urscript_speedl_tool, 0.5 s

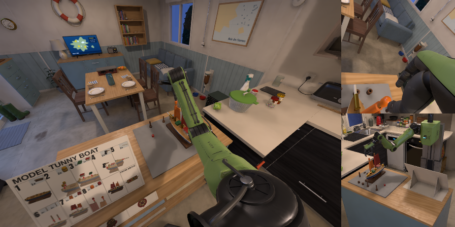R 35 389 630, 6 99 8, 12 -9 99, 18, tips 15 24 124, 16 71 125, 6 43 73, -10 40 65. Base. Head -34 40. Camera 703, 0 64 76, 100 0 0

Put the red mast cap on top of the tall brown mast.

speedl(in_tool([0.002, 0.000, -0.004, 0.00, -0.01, -0.02]), a=5)
rq_move(187)
set_thumb([0.000, 0.000, 0.000])
set_index([0.000, 0.000, 0.000])
set_middle([0.000, 0.000, 0.003])
set_ring([0.000, 0.000, 0.000])
set_base([0.000, 0.000, 0.000])
set_head([0.00, 0.00])
